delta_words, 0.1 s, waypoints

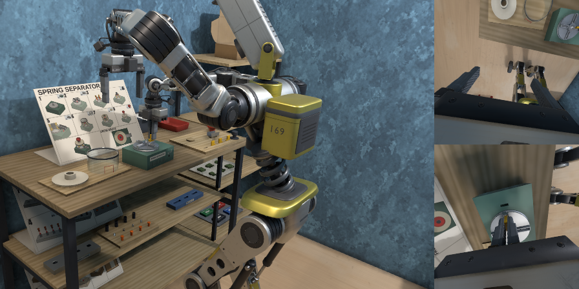R -223 471 1400, -1 100 0, 85 0 -53, 5. L -256 241 1061, 0 100 0, 62 0 79, 110. Base. Camera 573, 3 33 94, 100 -8 0

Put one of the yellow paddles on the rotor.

R near 1 tipaway 0 close 5 L left 1 away 1 B500500500
